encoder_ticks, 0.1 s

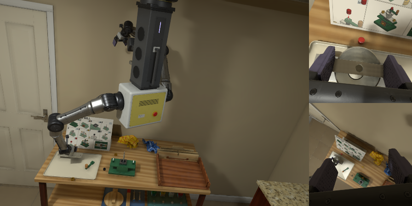R joints 142 14 -85 78 -75 100 58, 450 -10 997, 58 5 -81, 14 -99 4, 94. L joints 41 58 -116 78 -95 -36 -13, 388 398 110, 71 -42 -56, -51 -86 0, 86. Torso joints 774. Base. Camera -1129 753 1315, 72 -55 -42, -54 -82 16
3665,2207,1079,2932,1198,3180,2712,94,2517,2707,728,2937,971,1643,1895,86,774,0,0,2048

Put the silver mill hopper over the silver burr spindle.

3665,2207,1079,2933,1198,3180,2712,94,2514,2717,733,2960,984,1645,1872,76,774,0,0,2048
